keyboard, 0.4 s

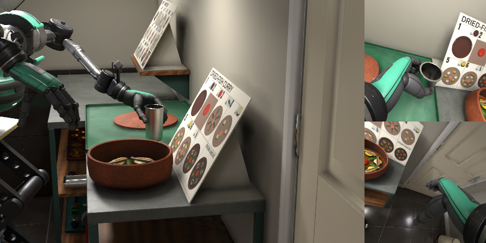R -289 334 1197, 1 100 0, 100 -1 -9, 96, tips 15 -12 123, 21 106 124, 4 106 125, -13 107 122, -28 104 102. L -91 492 1799, 37 59 -72, -89 -1 -46, 49, tips 17 -14 125, 20 -77 126, 3 -78 125, -12 -74 121, -28 -84 109. Base. Camera 582, 0 27 96, 100 0 0

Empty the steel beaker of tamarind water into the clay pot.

L> f13 w1 x12 thumb -1 39 11 index 0 -23 4 middle -1 -13 3 ring 0 -5 1 little 0 -1 0
